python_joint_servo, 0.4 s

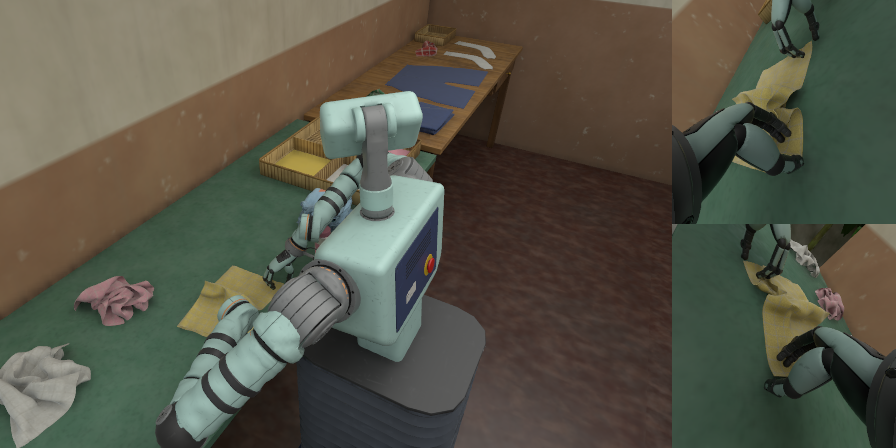R joints 56 59 -84 124 38 -50 64, 368 -107 12, 1 0 -100, 66 75 1, 30, tips 13 18 105, 18 60 105, 3 60 105. L joints 31 51 -60 129 42 -71 60, 345 100 13, 0 0 -100, -76 65 0, 30, tips 13 -18 104, 18 -61 106, 4 -61 105. Torso joints 251. Base. Camera -266 730 1016, 38 -70 -60, -87 -49 2
right.servo_j([0.972, 1.035, -1.474, 2.172, 0.662, -0.881, 1.119])
right.gripper.move(0.030)
right.move_thumb(0.013, 0.018, 0.105)
right.move_index(0.018, 0.060, 0.105)
right.move_middle(0.003, 0.060, 0.105)
left.servo_j([0.548, 0.891, -1.051, 2.250, 0.727, -1.247, 1.046])
left.gripper.move(0.030)
left.move_thumb(0.013, -0.018, 0.104)
left.move_index(0.018, -0.061, 0.106)
left.move_middle(0.004, -0.061, 0.105)
torso.move(0.251)
base.move(0.000, 0.000, 0.000)

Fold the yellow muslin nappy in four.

right.servo_j([0.972, 1.031, -1.476, 2.166, 0.663, -0.878, 1.117])
right.gripper.move(0.020)
right.move_thumb(0.013, 0.024, 0.105)
right.move_index(0.018, 0.055, 0.105)
right.move_middle(0.003, 0.056, 0.105)
left.servo_j([0.547, 0.888, -1.054, 2.241, 0.724, -1.241, 1.041])
left.gripper.move(0.022)
left.move_thumb(0.013, -0.023, 0.104)
left.move_index(0.017, -0.055, 0.105)
left.move_middle(0.004, -0.057, 0.105)
